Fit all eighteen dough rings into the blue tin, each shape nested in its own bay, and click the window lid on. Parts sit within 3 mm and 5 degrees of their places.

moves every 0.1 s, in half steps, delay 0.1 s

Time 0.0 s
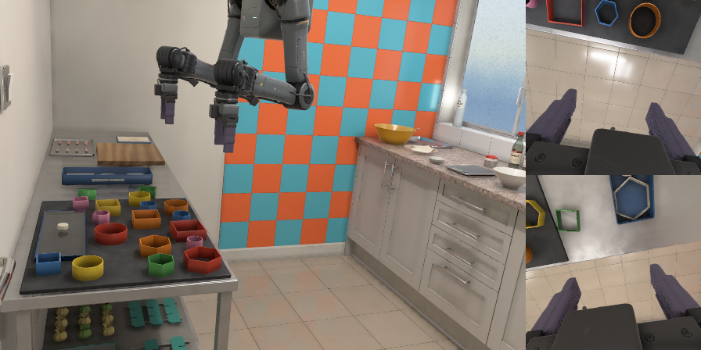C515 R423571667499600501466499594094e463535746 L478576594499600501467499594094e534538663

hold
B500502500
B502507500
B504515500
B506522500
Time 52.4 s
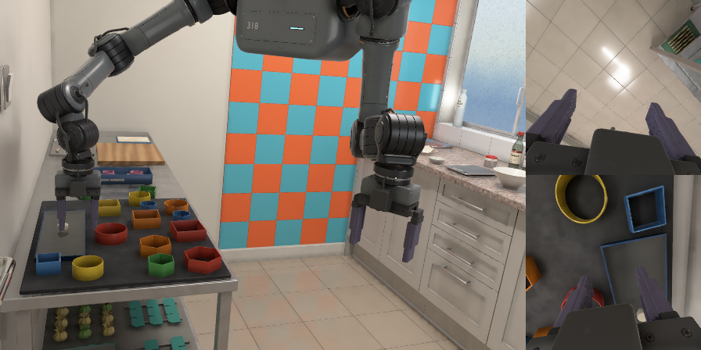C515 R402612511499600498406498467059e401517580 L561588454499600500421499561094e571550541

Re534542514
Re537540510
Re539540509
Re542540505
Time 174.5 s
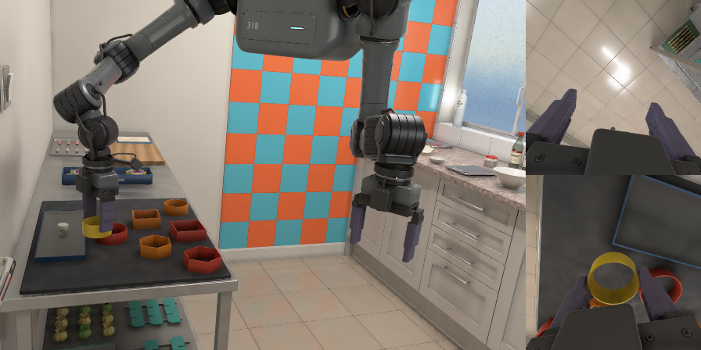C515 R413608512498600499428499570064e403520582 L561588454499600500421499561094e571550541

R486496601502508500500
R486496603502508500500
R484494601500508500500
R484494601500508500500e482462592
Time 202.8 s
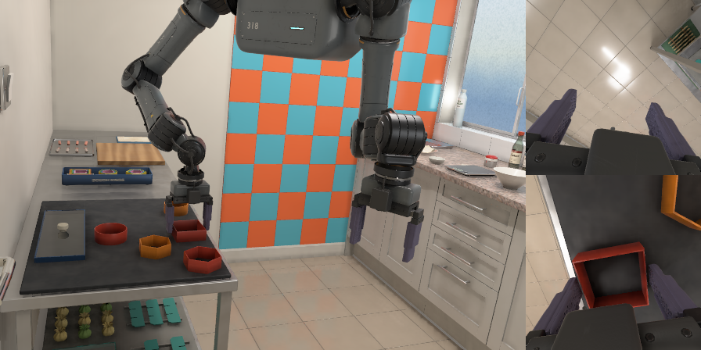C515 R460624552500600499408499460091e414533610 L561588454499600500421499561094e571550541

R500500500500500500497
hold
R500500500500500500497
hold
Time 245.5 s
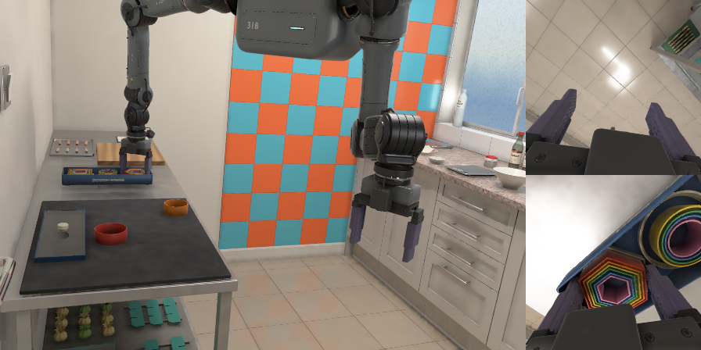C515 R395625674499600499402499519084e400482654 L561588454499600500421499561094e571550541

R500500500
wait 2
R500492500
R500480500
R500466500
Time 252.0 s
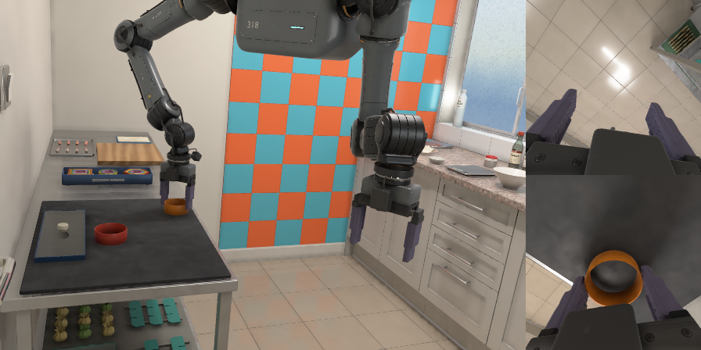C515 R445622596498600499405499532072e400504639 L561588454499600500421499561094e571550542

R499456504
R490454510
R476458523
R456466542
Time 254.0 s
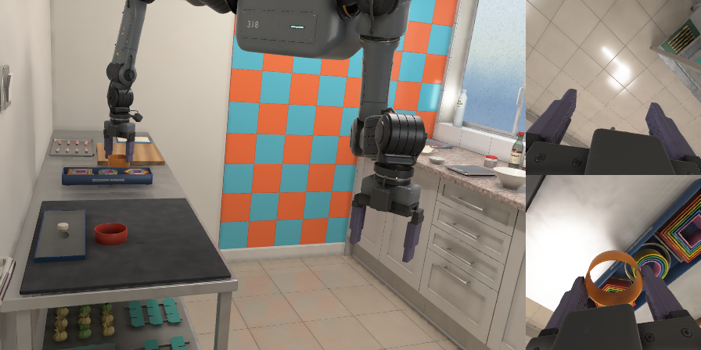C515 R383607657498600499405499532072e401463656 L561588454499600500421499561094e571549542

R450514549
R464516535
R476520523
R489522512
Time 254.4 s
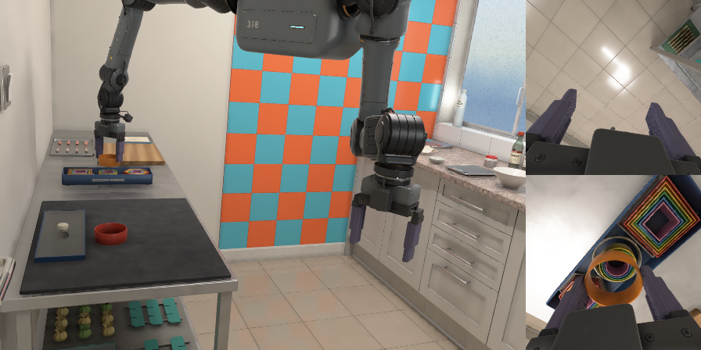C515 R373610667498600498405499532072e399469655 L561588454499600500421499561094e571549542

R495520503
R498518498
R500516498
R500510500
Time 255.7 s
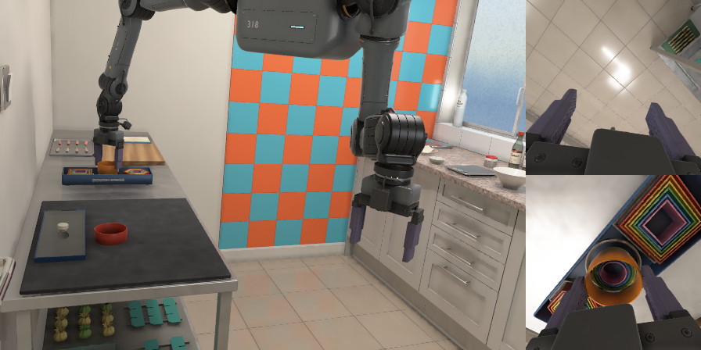C515 R372617667498600499405498532072e399477653 L561588454499600500421499561094e571549542

hold
R500502500
R500506500
R500508500
R500510502
R500510502
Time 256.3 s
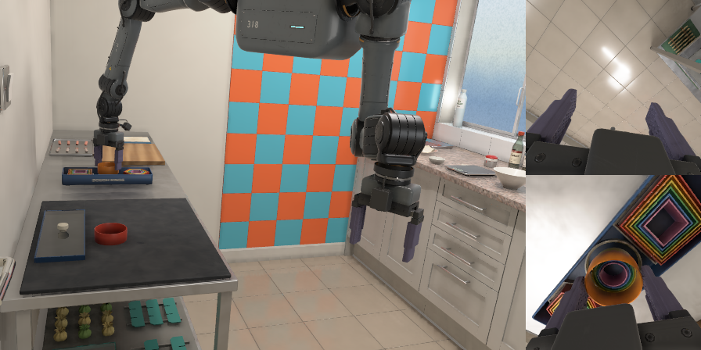C515 R372618667498600499405498532072e399478653 L561588454499600500421499561094e571549542

R500510498
R500510498
R500510500
R500510500
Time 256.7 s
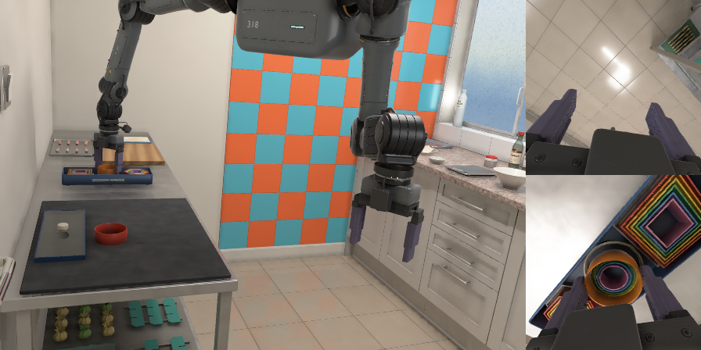C515 R372620667498600499405498532072e399481652 L561588454499600500421499561094e571549542

R500510500
R500510500
R500508500
R500506500
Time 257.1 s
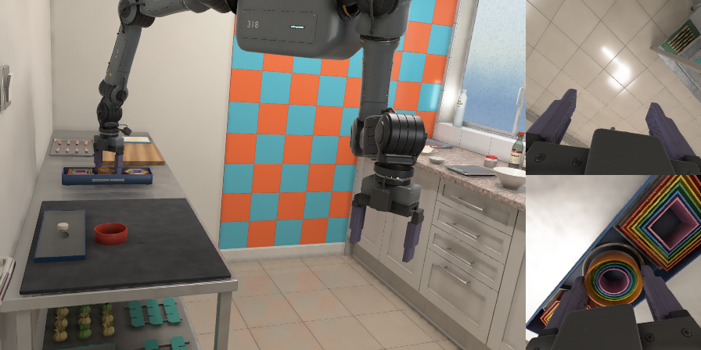C515 R372623667498600499405498532072e399483651 L561588454499600500421499561094e571549542

hold
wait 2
R500500500500500500496
R500502500500500500509
R498504500
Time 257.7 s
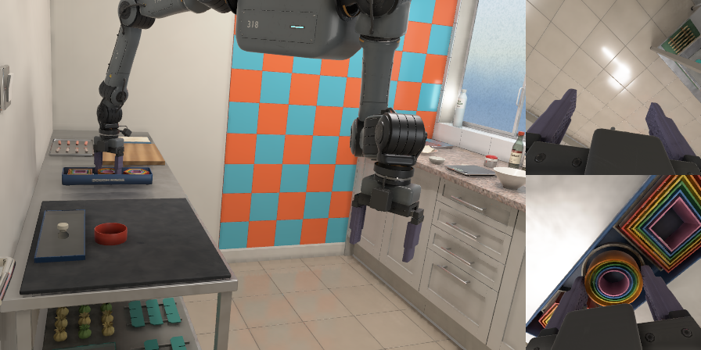C515 R372623667498600499405498532072e399484651 L561588454499600500421499561094e571549542

R498504500500500498500
hold
R500502500
hold
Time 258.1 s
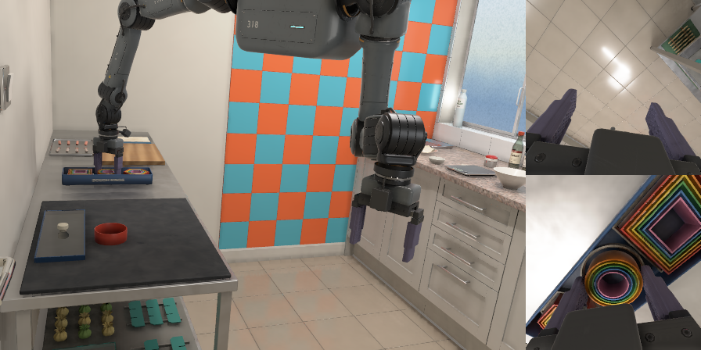C515 R372624667499600499405499532072e399485651 L561588454499600500421499561094e571549542

R500502500
R500502500
hold
hold
R500502500500500500514
R500502500500500500504
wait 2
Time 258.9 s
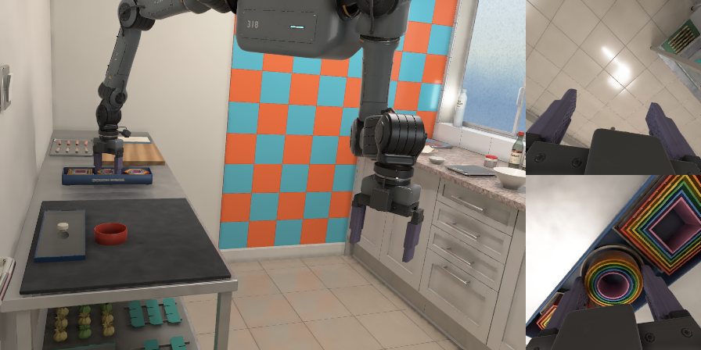C515 R372624667498600499405499532072e399485651 L561588454499600500421499561094e571549542

hold
hold
hold
hold
R500490500
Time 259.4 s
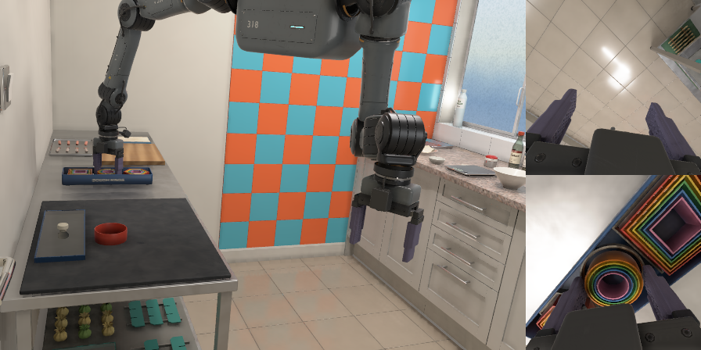C515 R372625667498600499405499532076e399485651 L561588454499600500421499561094e571549542

R500478500
R500466500
R501460494500500500514
R508462475500502500500
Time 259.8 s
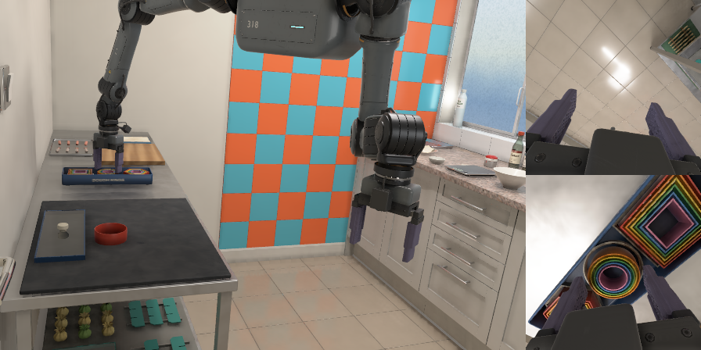C515 R372619667498600499405498532076e399481652 L561588454499600500421499561094e571549542

R515472450498506500500
R522482427498506498500
R525486415500506498500
R528488410500508500500
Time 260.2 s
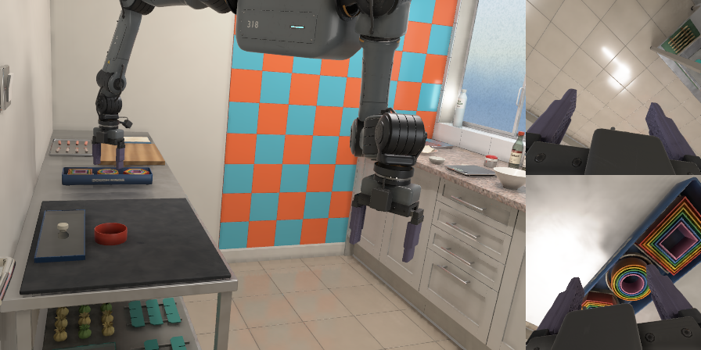C515 R375613655499600499406499535090e399472654 L561588454499600500421499561094e571549542

R529490406500508500500
R529492406500508500500
R528494408500508500500
R530496408500508500500
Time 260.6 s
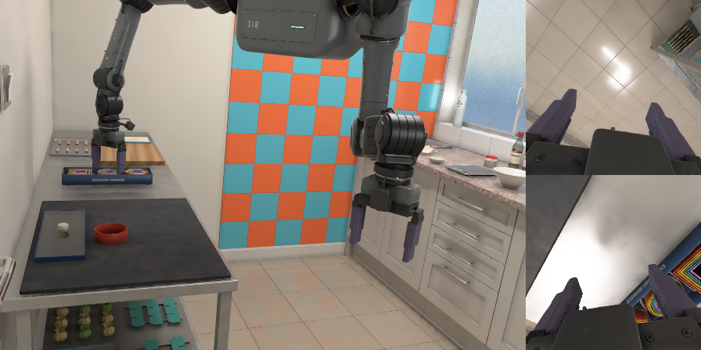C515 R382611634498600499409498541090e398470653 L561588454499600500421499561094e571549542

R529496406500508500500
R529496406500508498500
R528496408498508498500
R530498408498508500500
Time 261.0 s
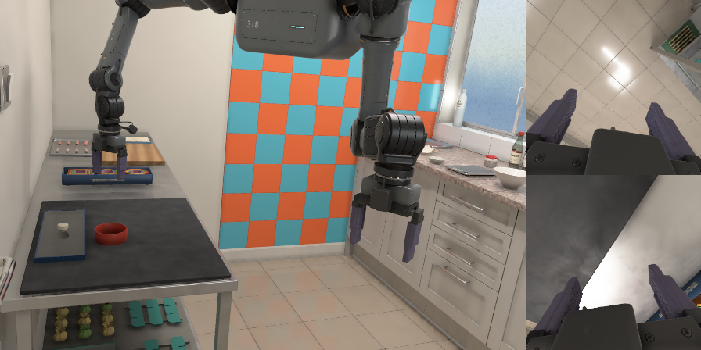C515 R388610614498600499411499547090e397474651 L561588454499600500421499561094e571549542

R531500406500508500500
R531500406500508500500
R529500406500506500500
R528502410500506500500e484546451
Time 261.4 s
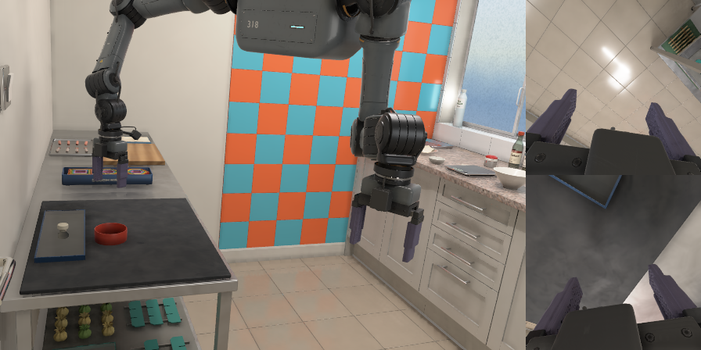C515 R395610593498600499415499552090e395483645 L561588454499600500421499561094e571549542

R528502408500508500500
R529500406500508500500
R530502408500508498500
R528504408500508500500
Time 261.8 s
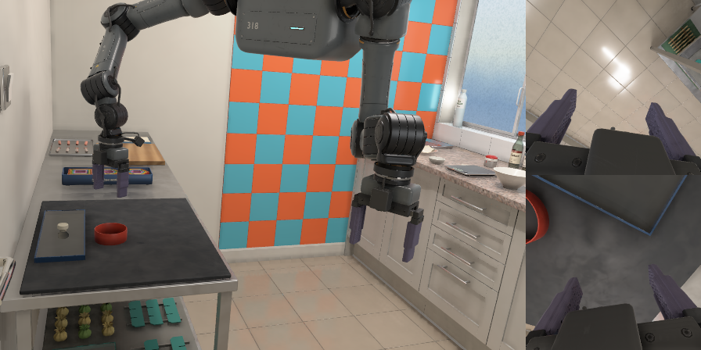C515 R402610573498600499418499557090e392494633 L561587454499600500421499561094e572550541

R526504408500508500500
R528506408500508500500
R528508410500508500500
R526510418500506500500
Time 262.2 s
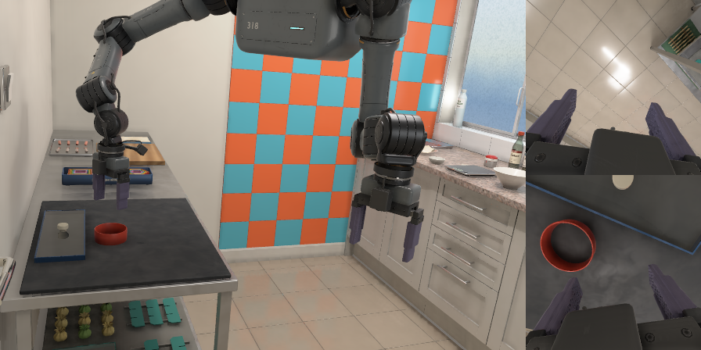C515 R408611552498600499421499562090e392505618 L561588454499600500421499561094e572550541

R521512431500504500500
R515516448500504500500e510520445
R510518463500504500500
R504518480
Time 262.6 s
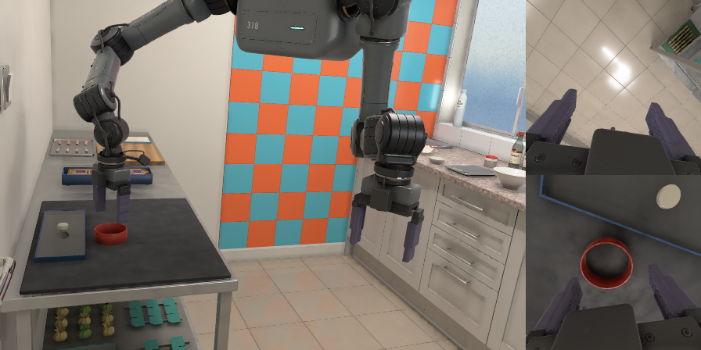C515 R413614538499600499424499565090e394512603 L561587454499600500421499561094e572550541

R501516496
R500510502
hold
R500500500
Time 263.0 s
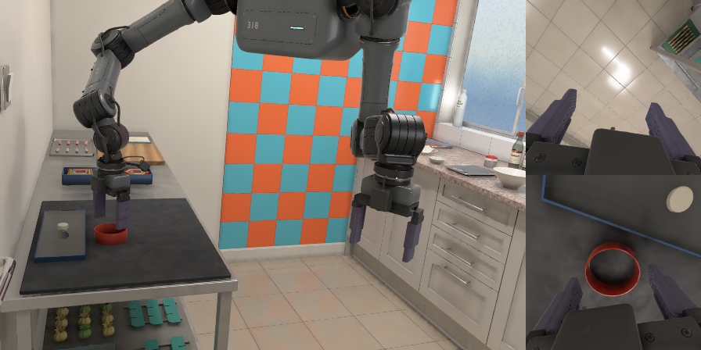C515 R413617537498600499424499565090e395513600 L561588454499600500421499561094e571550541

hold
hold
R500504500
R502510500
R502512500502500500500
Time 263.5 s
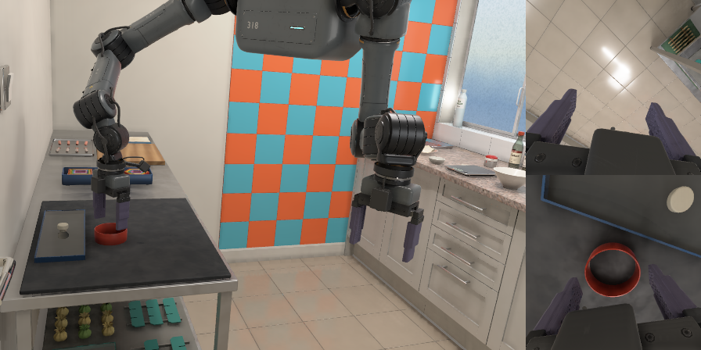C515 R413618537498600499424499565090e395514601 L561588454499600500421499561094e571550541

R502510500
R502510500
R500512502
R500512500
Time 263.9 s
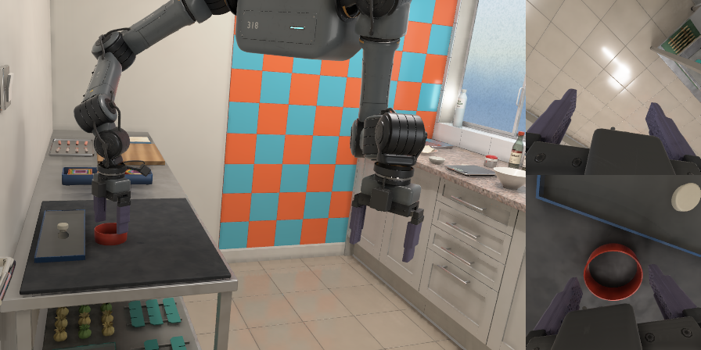C515 R413620537498600500424499565090e396515600 L561588454499600500421499561094e571550541

R500510498
R500510500
R500512500
R500512500
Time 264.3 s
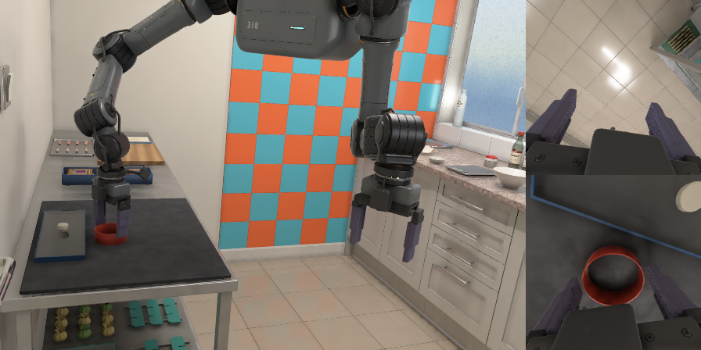C515 R413623537498600500424499565090e397516599 L561588454499600500421499561094e571550541

hold
hold
hold
R500500500500500500497
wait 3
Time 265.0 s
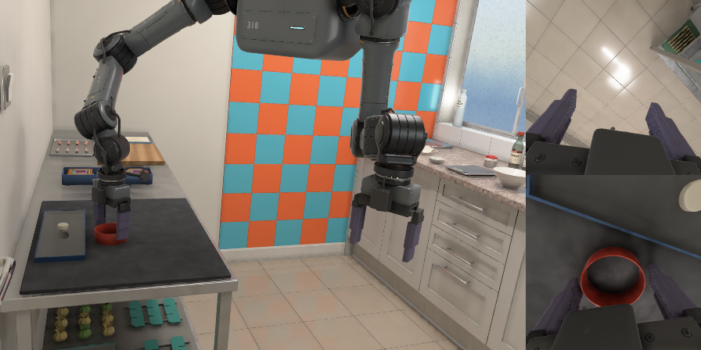C515 R413624537498600500424499565090e398517599 L561588454499600500421499561094e571550541

R500500498500500500497
hold
R498500500500500500497
hold
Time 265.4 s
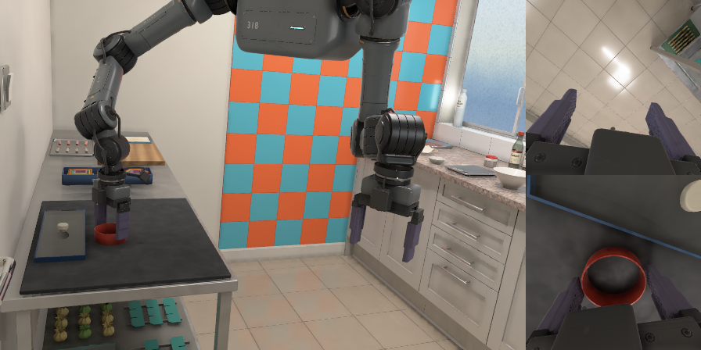C515 R413624537498600500424499565085e398517599 L561588454499600500421499561094e571550542

R500500500500500500497
hold
R500500500500500500497
hold
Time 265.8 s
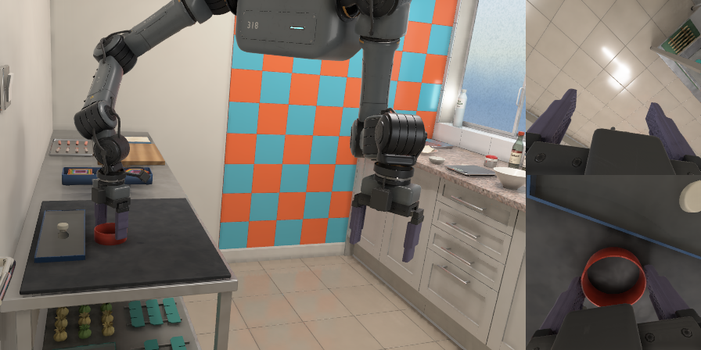C515 R413624537498600500424499565080e398517599 L561588454499600500421499561094e571550542

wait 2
R500490500
R500478500
R500464500
R499456504
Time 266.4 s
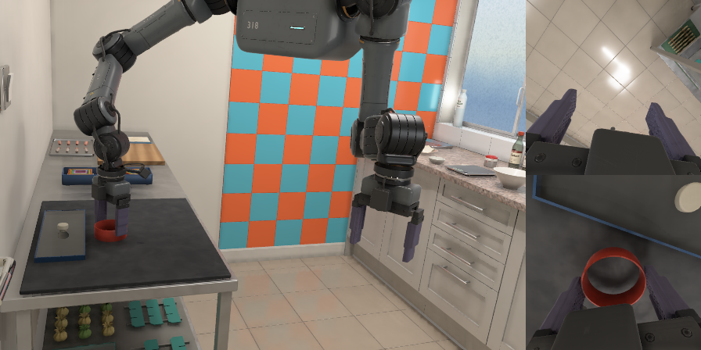C515 R413621537498600500424499565080e397516599 L561588454499600500421499561094e571550541

R497454516500498498500
R491458531500496498500
R482468555500496500500
R477478579500494500500
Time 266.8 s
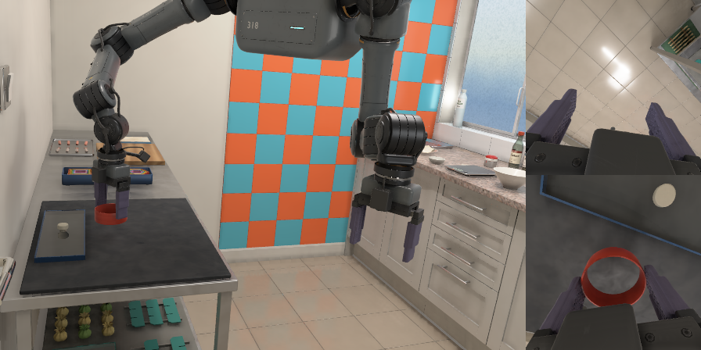C515 R412611542499600500423499564080e394511604 L561587453499600500421499561094e571550541

R474486592500492500500e485452577
R469488594500492500500
R469490594500492500500
R470494598500492500500
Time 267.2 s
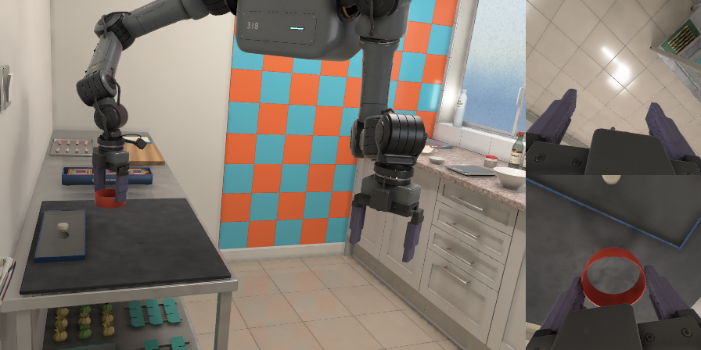C515 R405607561498600500419499559080e391501621 L561588454499600500421499561094e571550541

R470496598500492500500
R469494596500490500500
R469494594500492500500
R471496594500492500500
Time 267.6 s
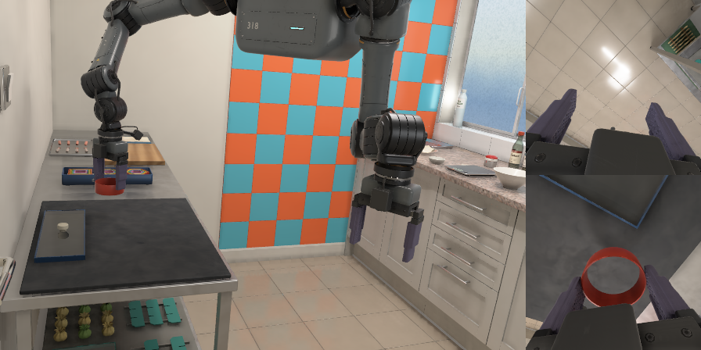C515 R398606583498600500415499553080e392489638 L561588454499600500421499561094e571550541

R471498596500492500500
R470498598500492500500
R469498596500492500500
R471498596500492500500
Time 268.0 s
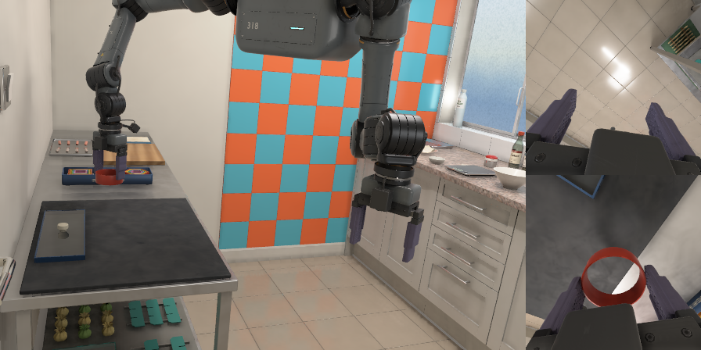C515 R392606604498600500412499548080e396477648 L561588454499600500421499561094e571550541

R471500596500492500500
R469502596500492502500
R468502597500492502500
R470502598500492500500
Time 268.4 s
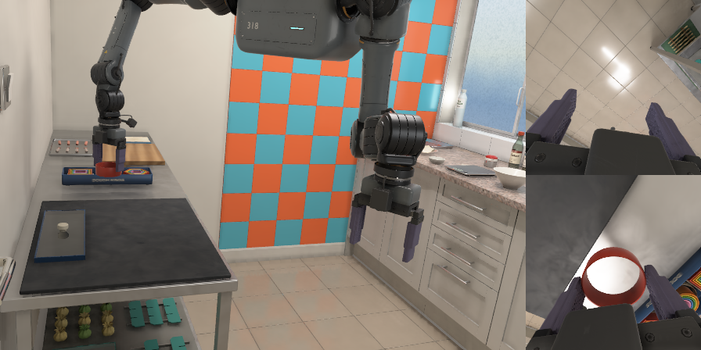C515 R385606626498600499409498542080e398469653 L561588454499600500421499561094e571550541

R471504596500492500500
R471506594500492500500
R469508594500492500500
R470510592500492500500
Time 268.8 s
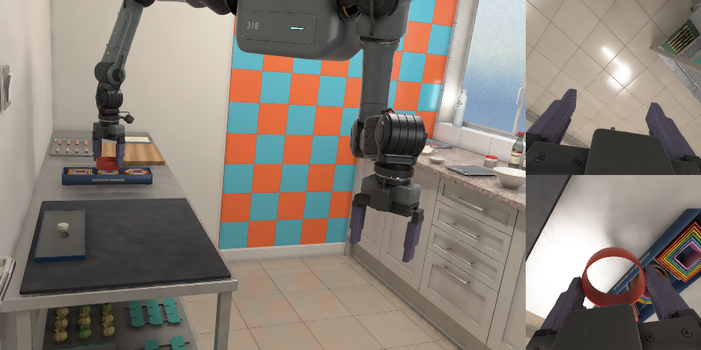C515 R378607647498600499407499536080e400465655 L561588454499600500421499561094e571550541

R476512583500492502500
R481512569500494502500
R485516552500496500500
R486518534500496500500
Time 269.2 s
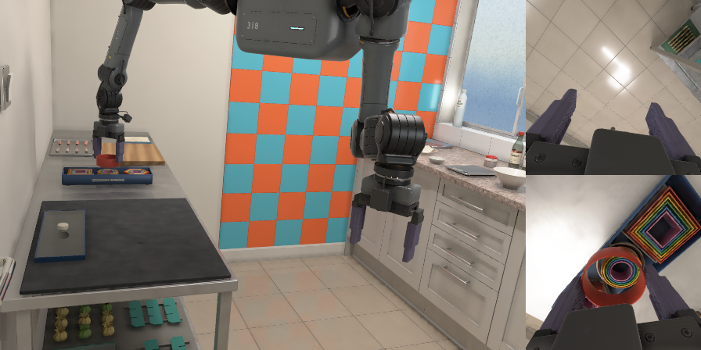C515 R373610664498600498405499531080e399468655 L561588454499600500421499561094e571550541

R495520515
R499520506
R502518500
R500516500
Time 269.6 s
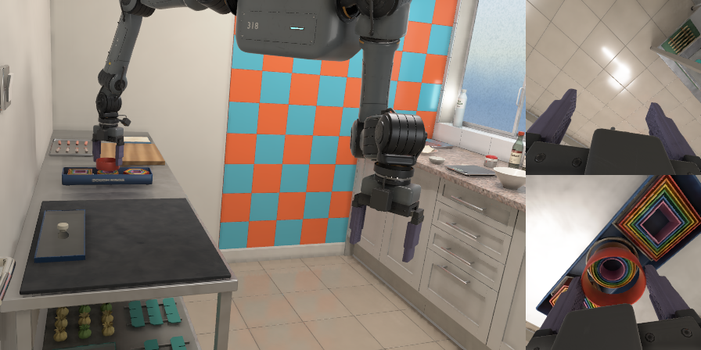C515 R371614668498600498405499530080e399474654 L561588454499600500421499561094e571550541

hold
hold
R500500500
hold
hold
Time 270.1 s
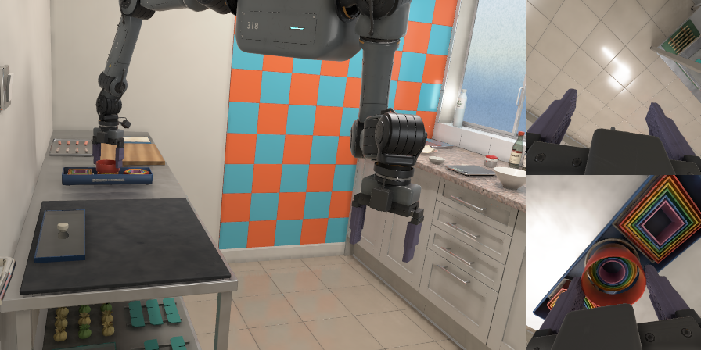C515 R371616667498600498405499530080e399476653 L561588454499600500421499561094e572550541

hold
R500500500
R502504500
R502510500
R502512500
R500512500
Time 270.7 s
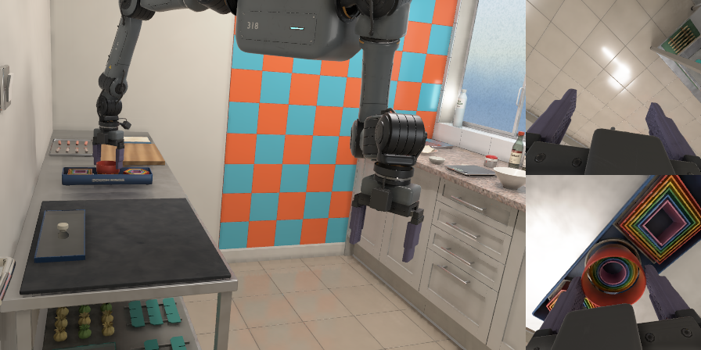C515 R372617668498600498405498530080e399477653 L561588454499600500421499561094e571550541

R500510502
R500510502
R500510500
R500512498
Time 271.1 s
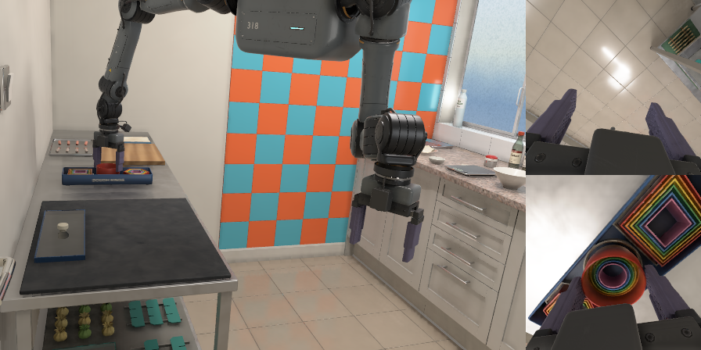C515 R372619668498600499405499530080e399480652 L561588454499600500421499561094e571550541

R498510500
R498506500
hold
hold
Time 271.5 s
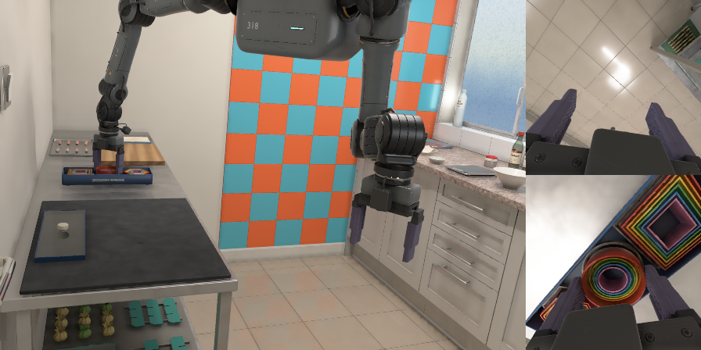C515 R372622668498600498405499530080e399482652 L561588454499600500421499561094e571550541

hold
R500502500500500500496
R500504500500500500509
R502504500
R502502500
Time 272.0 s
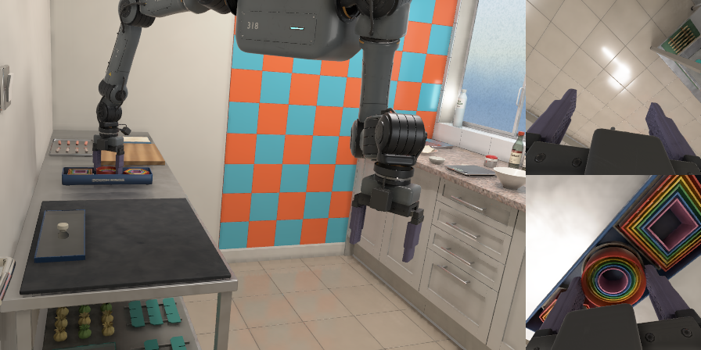C515 R372622667498600498405499530080e399483652 L561588454499600500421499561094e571550541

R500502500
R500504500
R500504500
R500504500
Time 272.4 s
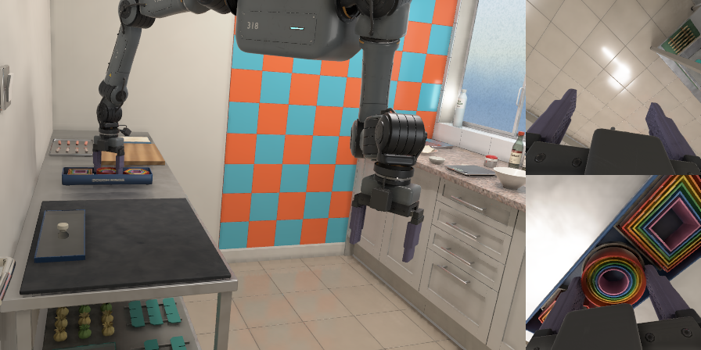C515 R372623668498600498405499530081e399483652 L561588454499600500421499561094e571550541

R500504500
R500504500
R500504500
R500504500
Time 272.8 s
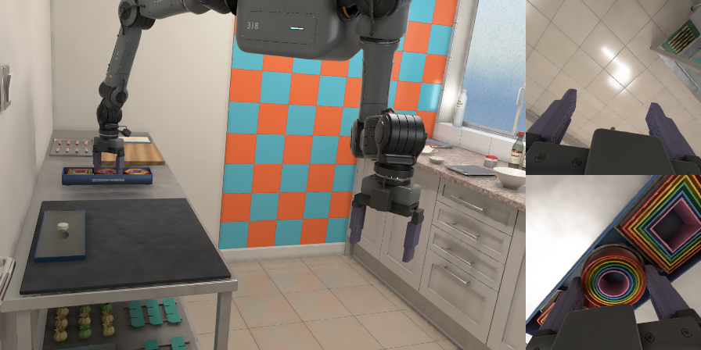C515 R372624668498600498405499530081e399484651 L561588454499600500421499561094e571550541

R500504500
hold
R500502500
hold
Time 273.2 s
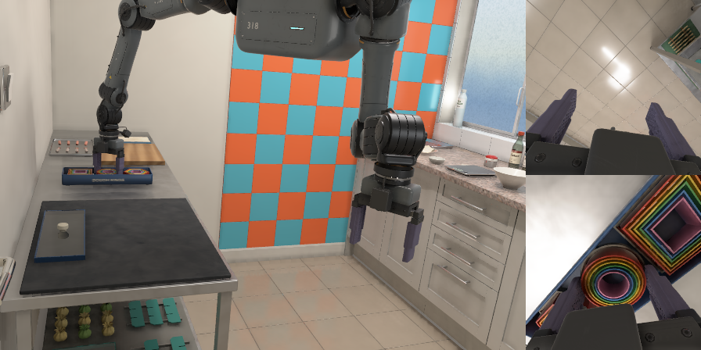C515 R372624668498600499405499530081e399485651 L561588454499600500421499561094e571550541

hold
R500502500500500500514
R500502500500500500504
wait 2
R500502500500500500497
R500500500500500500497
